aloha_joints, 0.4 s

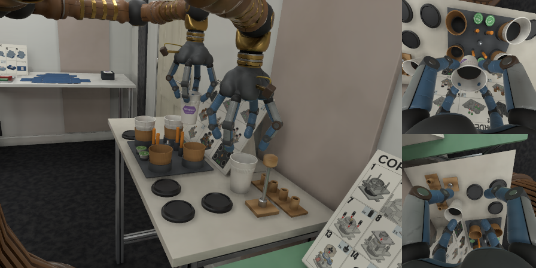R joints 68 95 -95 113 92 -83 -82, 618 -383 209, 1 0 -100, -60 80 -1, 101, tips 0 -60 179, 60 0 178, 0 60 179, -60 0 178. L joints 20 90 -87 102 91 -93 44, 617 -47 243, 0 0 -100, -79 61 0, 67, tips 0 43 178, 43 0 177, 0 -44 177, -44 0 178. Torso joints 405. Base. Camera 222 -972 453, 41 85 -33, 91 -41 9
[0.357, 1.574, -1.517, 1.788, 1.585, -1.620, 0.770, 0.34, 0.000, 0.043, 0.178, 0.043, 0.000, 0.177, 0.000, -0.044, 0.177, -0.044, 0.000, 0.178, 1.184, 1.655, -1.652, 1.966, 1.606, -1.457, -1.435, 0.52, 0.000, -0.060, 0.179, 0.060, 0.000, 0.178, 0.000, 0.060, 0.179, -0.060, 0.000, 0.178, 0.405, 0.000, 0.000, 0.000]

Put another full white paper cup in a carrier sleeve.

[0.233, 1.523, -1.567, 1.697, 1.519, -1.571, 0.801, 0.27, 0.000, 0.037, 0.176, 0.036, 0.001, 0.175, -0.001, -0.035, 0.175, -0.034, 0.000, 0.174, 1.182, 1.652, -1.655, 1.968, 1.601, -1.455, -1.431, 0.52, 0.000, -0.061, 0.179, 0.060, 0.000, 0.178, 0.000, 0.060, 0.179, -0.061, 0.000, 0.178, 0.408, 0.000, 0.000, 0.000]
